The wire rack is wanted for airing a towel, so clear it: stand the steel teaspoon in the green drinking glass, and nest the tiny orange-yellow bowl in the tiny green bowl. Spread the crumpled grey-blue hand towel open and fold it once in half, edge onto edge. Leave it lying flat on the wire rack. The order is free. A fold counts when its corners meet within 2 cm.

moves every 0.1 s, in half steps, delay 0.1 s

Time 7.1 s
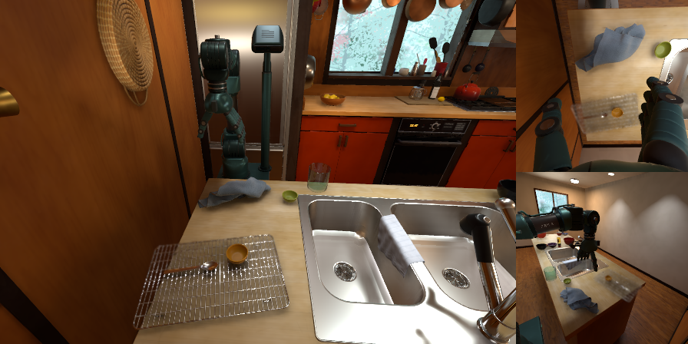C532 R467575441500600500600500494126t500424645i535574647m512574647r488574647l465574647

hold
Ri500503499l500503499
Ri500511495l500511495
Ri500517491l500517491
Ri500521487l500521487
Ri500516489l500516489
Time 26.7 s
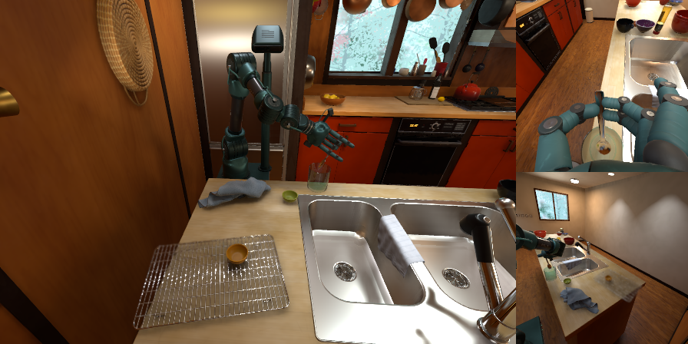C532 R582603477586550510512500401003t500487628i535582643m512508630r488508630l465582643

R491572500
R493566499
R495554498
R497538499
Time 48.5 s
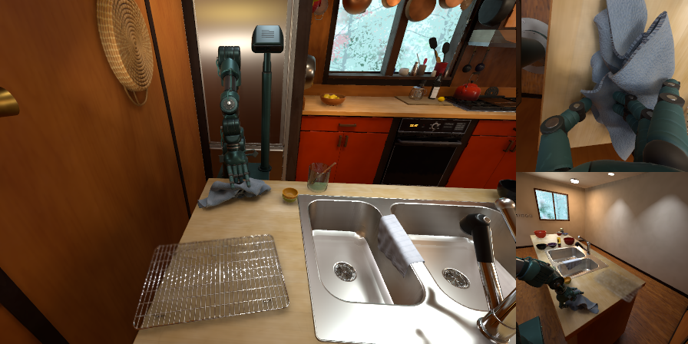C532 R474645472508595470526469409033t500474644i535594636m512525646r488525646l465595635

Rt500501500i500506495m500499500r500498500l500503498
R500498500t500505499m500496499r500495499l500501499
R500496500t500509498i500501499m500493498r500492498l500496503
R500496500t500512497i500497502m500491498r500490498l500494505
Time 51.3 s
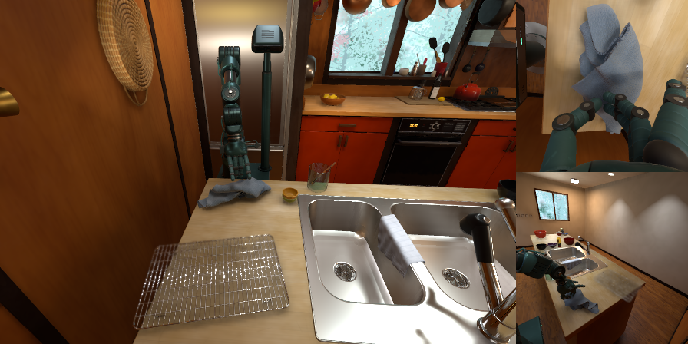C532 R476634470506596472522471407014t500484644i535598633m512515646r488516646l465600631

R500524518504514500500t500488500
R500524518504514500500r500504500
R500524518504514500500
R499524516503512501500i500501499
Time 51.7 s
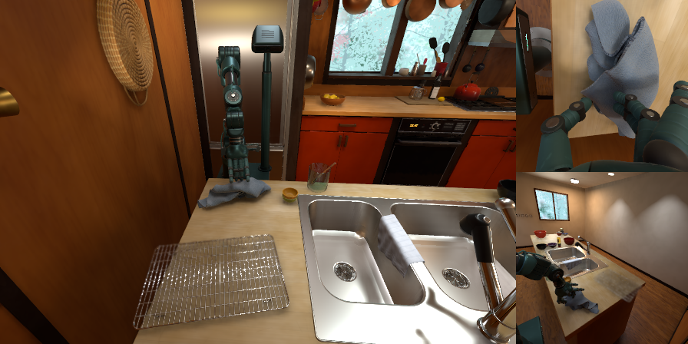C532 R476639473503597474512474404035t500473644i535602630m512526647r488526647l465602629

R499526512503508501500
R501528506503504501500
R501528502
R500526500
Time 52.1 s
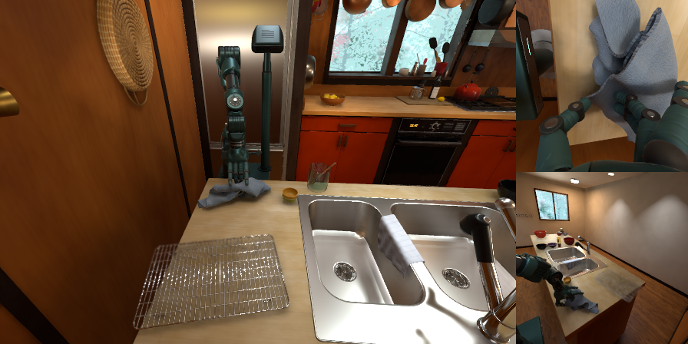C532 R476644475502597476509476403036t500472644i535602629m512526647r488526647l465602629

R500520500
R500514500
hold
hold
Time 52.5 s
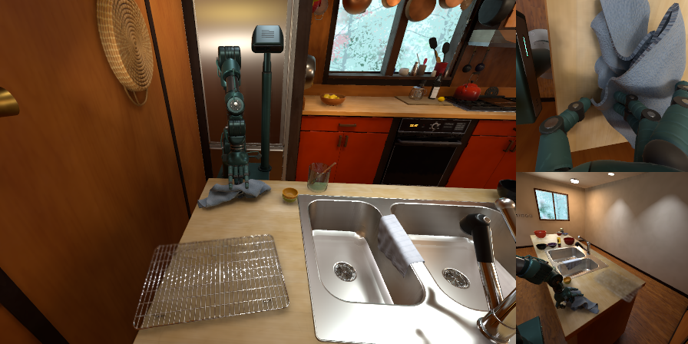C532 R476647475502597476509476403036t500472644i535603629m512526647r488526647l465602629

hold
hold
R499508498
R500514496t500501500m500498500r500498500
Rt500503499i500499501m500497499r500497499l500500501
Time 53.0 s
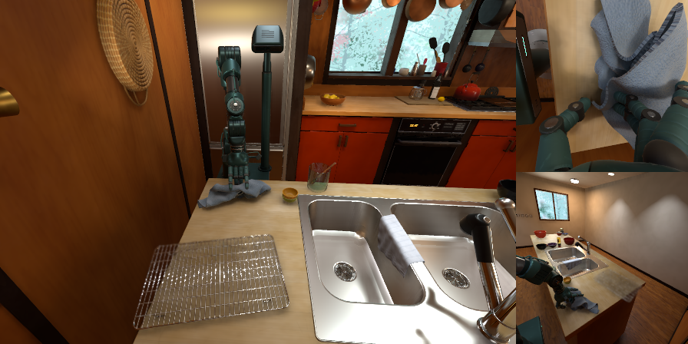C532 R476648475502597475509475403036t500472644i535603629m512526647r488526647l465602629

Rt500508498i500496504m500494498r500494498l500498502
R500504500t500512497i500494505m500491498r500491498l500494505
Rt500499501i500501499m500502501r500501501l500501500
Rt500502500i500501499m500499500r500499500l500500501
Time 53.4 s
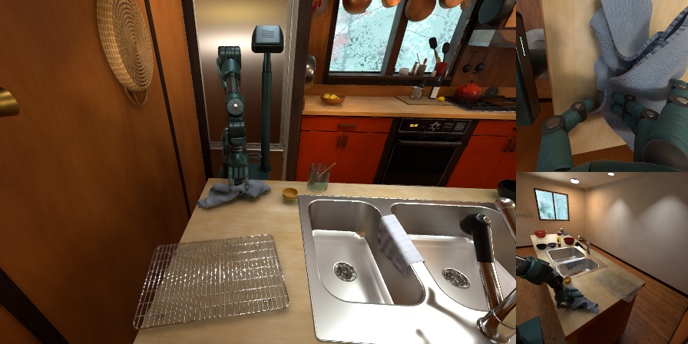C532 R476649474502597475509475404024t500479643i535599632m512522645r488520645l465600631

Rt500505499i500496503m500495499r500495499l500496504
R500504496t500510497m500491498r500491498
R501504493i500494505l500492506
Rt500507498i500494505m500493499l500493505
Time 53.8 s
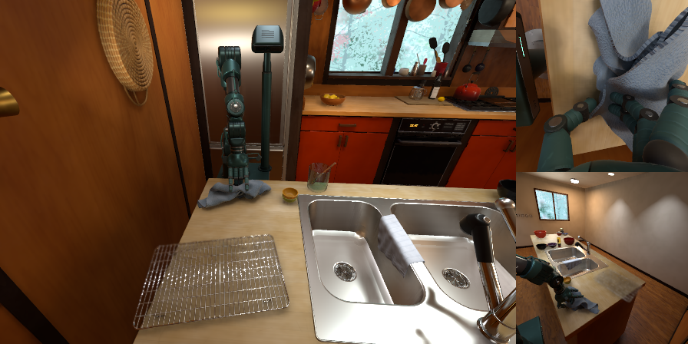C532 R476649474502597475509475404015t500484641i535597634m512518644r488516644l465596635

Rt500503500i500493505m500496500r500498500l500494504
Rt500499501m500498501r500500501l500493504
Rt500497502i500494504m500499501r500501501l500493504
Ri500495503m500500501r500501501
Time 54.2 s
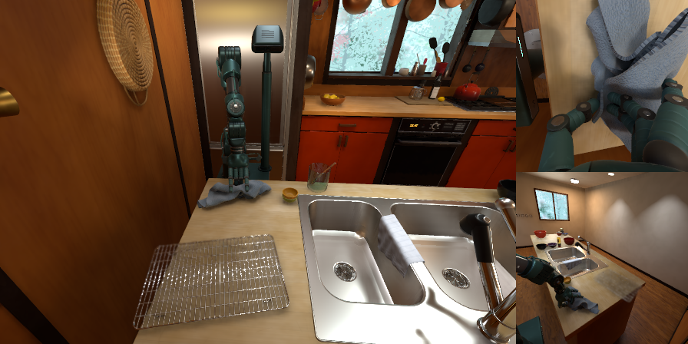C532 R476649473502597475509475404012t500486642i535591639m512516645r488515645l465589639

Rt500497502i500497502
Rt500497502i500500499r500502501l500501499
Ri500503498m500500501l500504498
Rt500498501i500504497l500505497
R500500500i500505497m500500501l500505496
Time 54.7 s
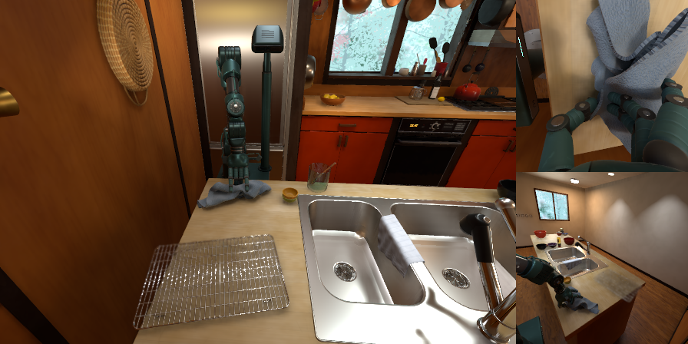C532 R476649474502597475509475404016t500483644i535591638m512517645r488516646l465591638

R500492500i500505497l500505497
R500490500t500502499i500504497m500498500r500499500l500504497
Rt500506498i500499500m500495499r500495499l500500501
Rt500511496m500491497r500492497l500495504
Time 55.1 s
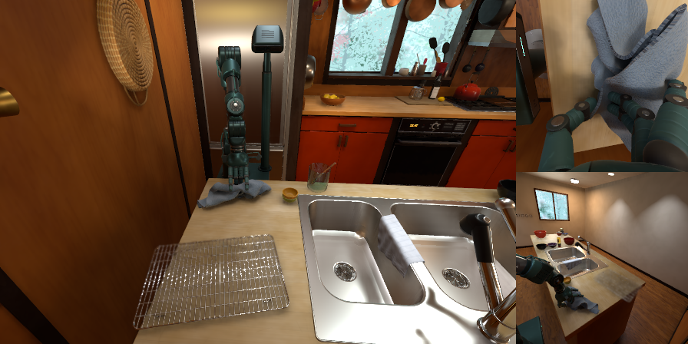C532 R476647474502597476509476403015t500483644i535597634m512516646r488516646l465597634

R500500500i500497502m500491497r500492497l500493505
R500498500t500509497i500499501r500494498
R500494500i500499501m500496499r500495499l500495503
R501486497m500496499l500494503
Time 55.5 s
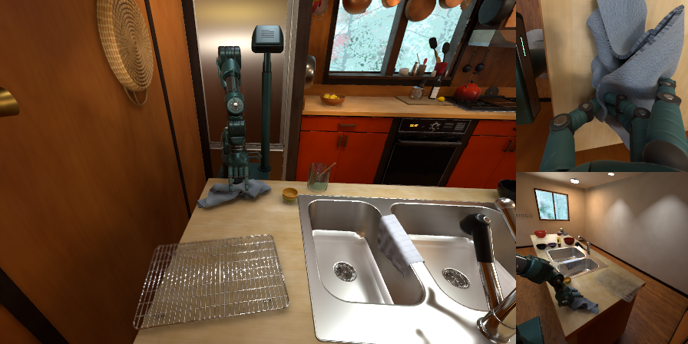C532 R476647474502597476509476403001t500490641i535590640m512509644r488510644l465590639

R503472492t500505498i500499500l500494504
R506458486t500506498m500496499r500495499l500494504
R509446482l500495503
R509446482i500495503m500496499r500495499l500499501
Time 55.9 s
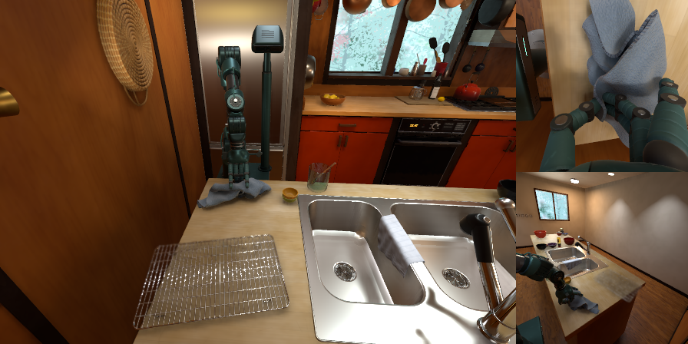C532 R477640472502597476509476403000t500490642i535588640m512508644r488509645l465584643

R506456486t500507498i500493504r500494498
R505474491m500495499l500501499
R502488495t500507497l500504497
Ri500498501r500493498l500504497
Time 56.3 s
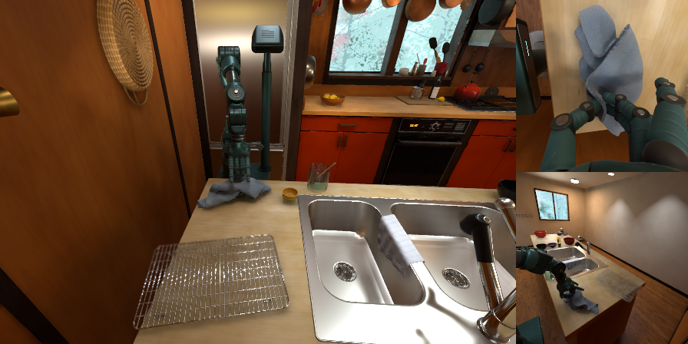C532 R478632469502597476509476403000t500491642i535582643m512508645r488509645l465583643

Rt500508497i500498501m500494498l500499500
Rl500496502
R502496499l500495502
R501486497i500499500r500493497l500496502
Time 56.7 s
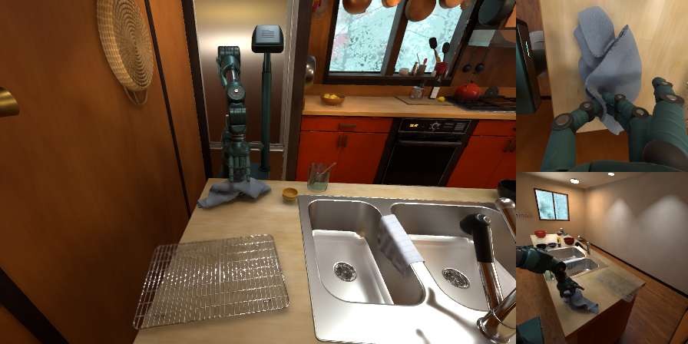C532 R478632469502597476509476403000t500491643i535580644m512508645r488509645l465582643

R501470493499500498500t500509496r500492497l500496502
R503454487i500499500l500496502
R505436482496500497500i500498501l500497501
R505418479m500494498
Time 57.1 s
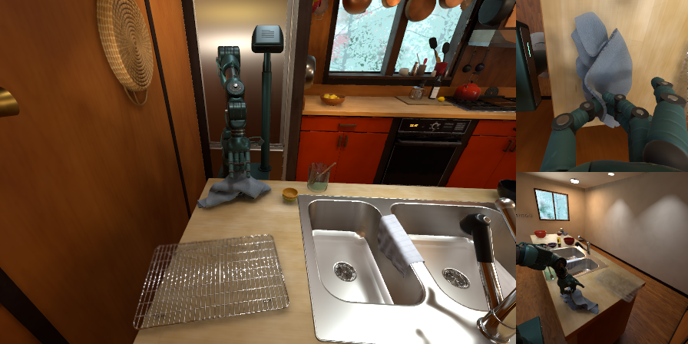C532 R479623467503597475508475404000t500491643i535579645m512508645r488509646l465578645

R505406478495502498500
R506400477494502496500
R506400477491502495500
R505398478489502496500
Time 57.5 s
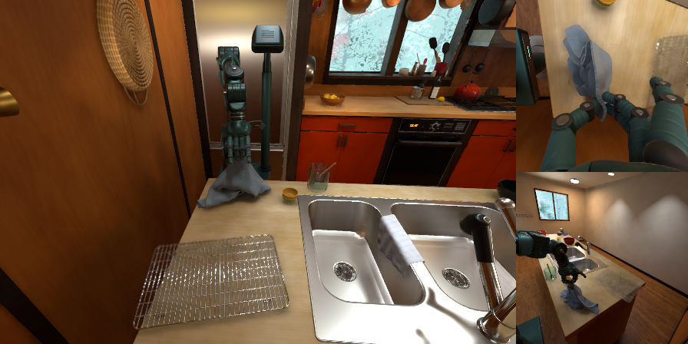C532 R480602462505595470507470405000t500491643i535578645m512508645r488509646l465577645

R505396478487504497500
R505396478487506495500
R504396480487506495500
R505396482486506494500
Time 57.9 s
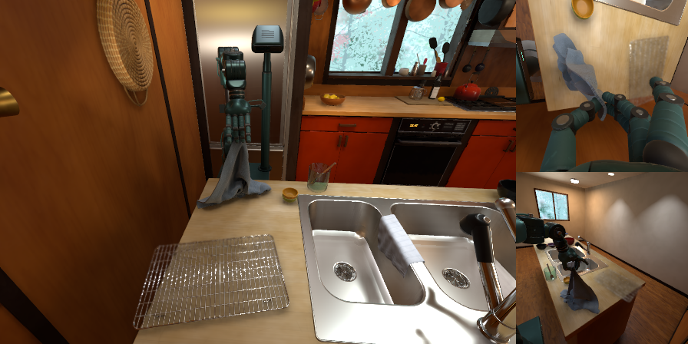C532 R481580457507592461502461408000t500491643i535578645m512508645r488509646l465577645

R505398484484504495500
R504398485481506494500m500493497
R505394487480506492500
R505394487479506493500
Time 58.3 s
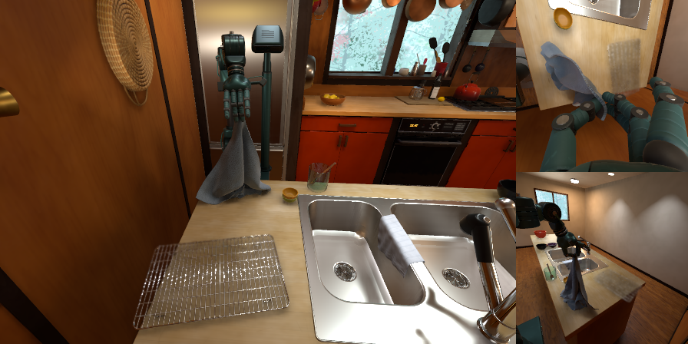C532 R482558454509586450496450414000t500491643i535578645m512508645r488509646l465577645

R503396487479506493500
R504402489479506493500
R502410490480506492500
R503422492483504493500
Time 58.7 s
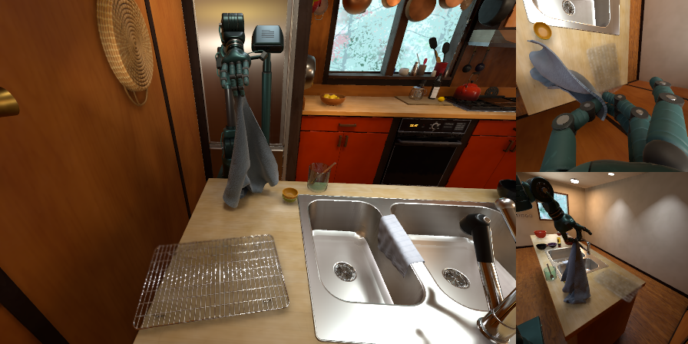C532 R483537452511577437490438422000t500491642i535578645m512508645r488509646l465577645

R504438494487502495500
R502458495491502495500
R501476497495502498500
R499490498
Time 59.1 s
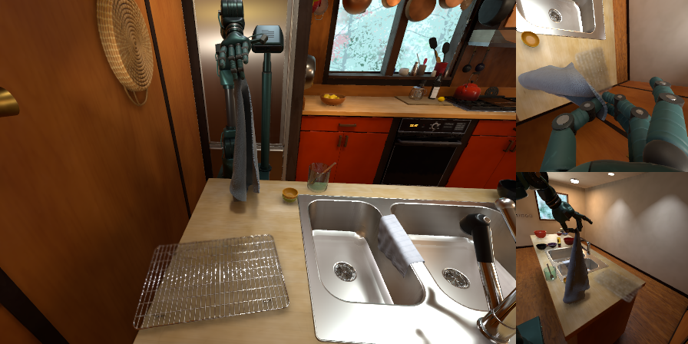C532 R483528450512572432487433427000t500491642i535578645m512508645r488509646l465577645

hold
hold
R500500500
hold
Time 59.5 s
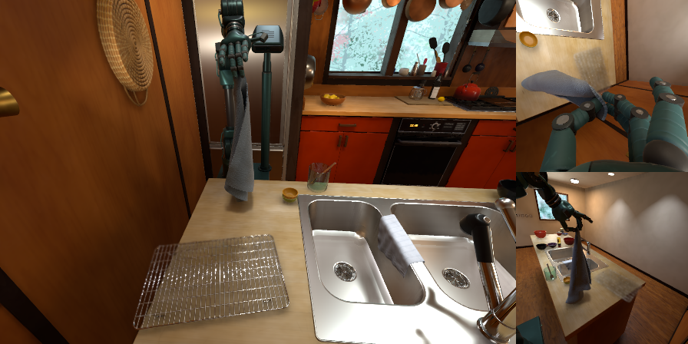C532 R483527450512572432487433427000t500491642i535578645m512508645r488509646l465577645

hold
hold
hold
hold
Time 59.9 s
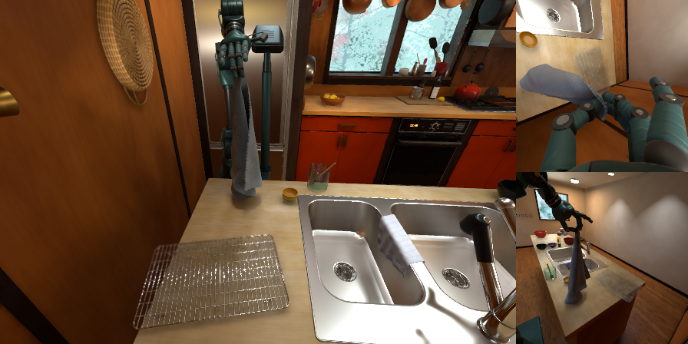C532 R483527450512572432487433427000t500491642i535578645m512508645r488509646l465577645

hold
hold
hold
hold
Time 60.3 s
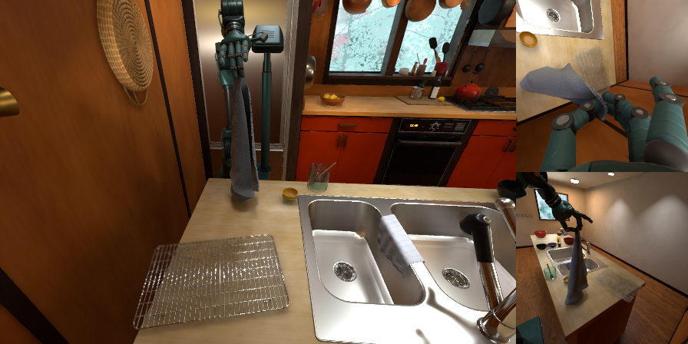C532 R483527450512572432487433427000t500491642i535578645m512508645r488509646l465577645

hold
hold
hold
hold
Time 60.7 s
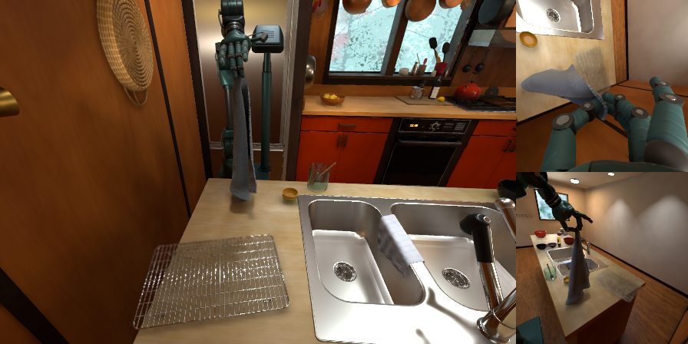C532 R483527450512572432487433427000t500491642i535578645m512508645r488509646l465577645

hold
hold
hold
hold
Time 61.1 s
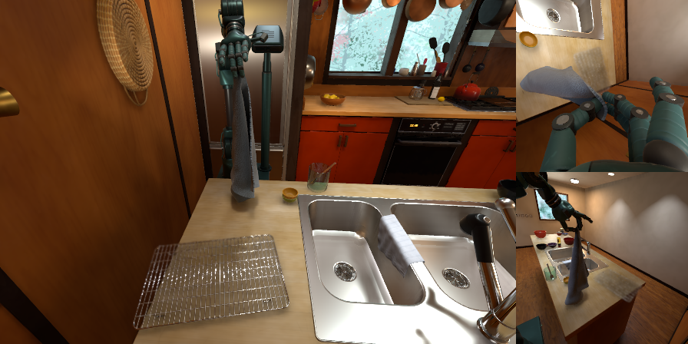C532 R483527450512572432487433427000t500491642i535578645m512508645r488509646l465577645

hold
hold
hold
hold
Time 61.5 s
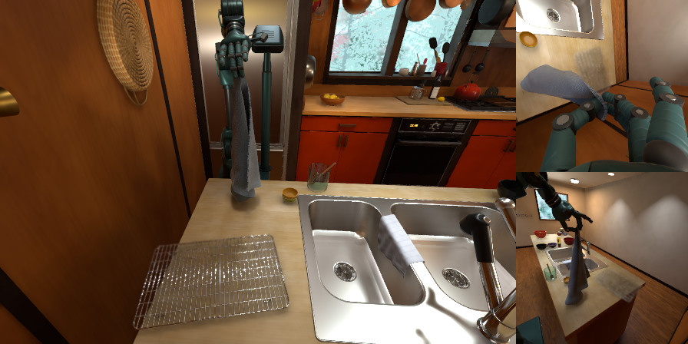C532 R483527450512572432487433427000t500491642i535578645m512508645r488509646l465577645

hold
hold
hold
hold
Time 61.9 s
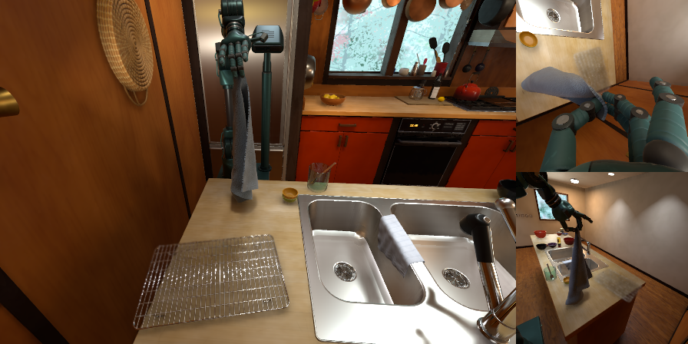C532 R483527450512572432487433427000t500491642i535578645m512508645r488509646l465577645

hold
hold
hold
hold
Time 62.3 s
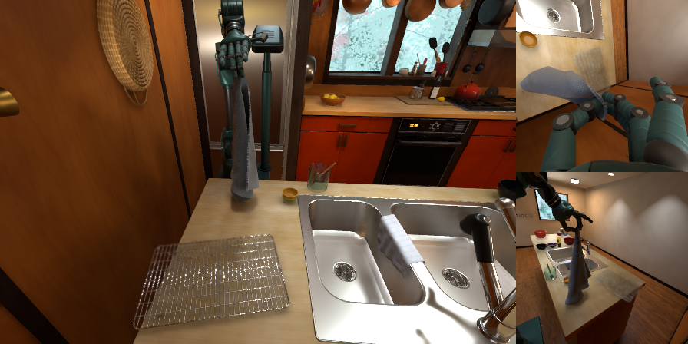C532 R483527450512572432487433427000t500491642i535578645m512508645r488509646l465577645

hold
hold
hold
hold
